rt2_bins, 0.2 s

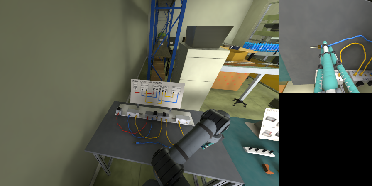R 474 -256 71, -1 0 -100, -77 63 1, 18. Base. Camera 27 184 859, 80 14 -58, 17 -99 0

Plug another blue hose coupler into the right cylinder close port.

0 145 136 129 127 127 179 233 128 128 128
